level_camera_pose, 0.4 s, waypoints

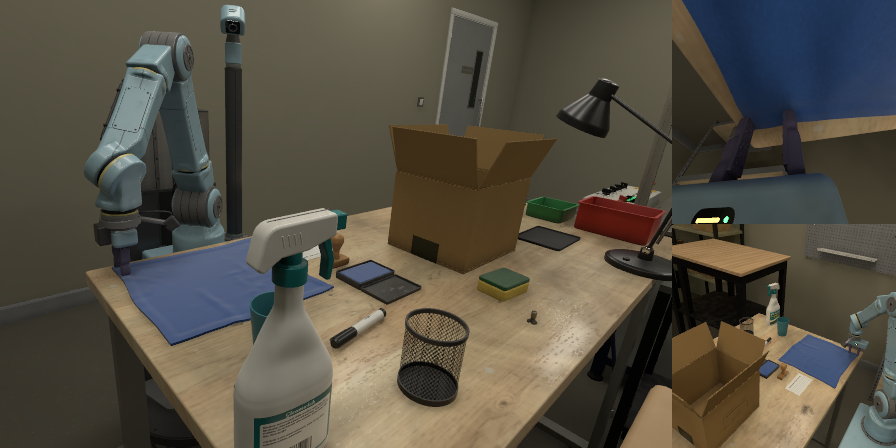R -391 364 742, -1 100 0, 67 0 -75, 35. Base. Camera 379, 2 31 95, 100 -7 0
R402591435499600500567500425035 B500500500

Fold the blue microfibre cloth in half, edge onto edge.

R402592435500600500567500425000
